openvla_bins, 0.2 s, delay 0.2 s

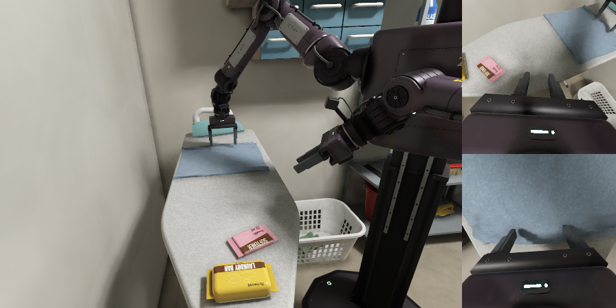R -34 -52 1052, 4 92 39, -99 9 -10, 97. L 179 25 597, -67 50 54, 39 -38 84, 38. Camera 1269, -4 -92 -39

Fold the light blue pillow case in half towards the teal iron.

149 127 127 128 129 129 138 128 128 128 128 128 128 88
